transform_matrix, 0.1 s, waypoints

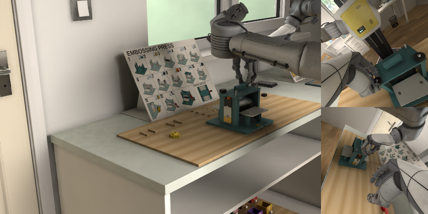R 566 -254 957, 0 0 -100, 50 86 0, 28, tips 15 29 134, 26 73 135, 7 73 135, -11 43 71. L 587 -53 912, -1 -1 -100, 100 7 -1, 8, tips 16 -37 134, 26 -65 136, 6 -58 133, -11 -47 60. Base. Camera -283 1229 1281, 69 -67 -29, -70 -71 -3
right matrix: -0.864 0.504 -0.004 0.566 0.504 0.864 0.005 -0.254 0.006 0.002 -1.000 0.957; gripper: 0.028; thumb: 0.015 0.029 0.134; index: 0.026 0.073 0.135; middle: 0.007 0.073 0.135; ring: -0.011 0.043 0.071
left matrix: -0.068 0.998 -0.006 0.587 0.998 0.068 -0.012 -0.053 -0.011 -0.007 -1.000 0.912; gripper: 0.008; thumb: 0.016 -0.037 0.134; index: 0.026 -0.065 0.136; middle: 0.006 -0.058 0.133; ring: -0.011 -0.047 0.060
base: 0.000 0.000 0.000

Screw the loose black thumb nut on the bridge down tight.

right matrix: -0.867 0.499 -0.008 0.566 0.499 0.867 0.003 -0.253 0.009 -0.001 -1.000 0.957
left matrix: -0.038 0.999 -0.005 0.587 0.999 0.038 0.000 -0.051 0.000 -0.005 -1.000 0.910; gripper: 0.000; thumb: 0.016 -0.040 0.133; index: 0.025 -0.060 0.135; middle: 0.007 -0.061 0.134; ring: -0.011 -0.045 0.063
